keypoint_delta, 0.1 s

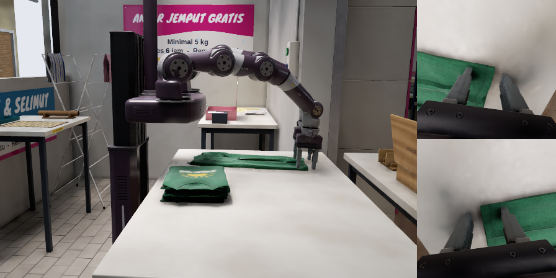R 390 381 1510, -6 100 0, -99 -6 9, 50. L 409 378 1658, -8 100 1, 99 8 -12, 50. Base. Camera 400, 0 18 98, 100 -1 0

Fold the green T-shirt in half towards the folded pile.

R500503500 L500503501 B500500500
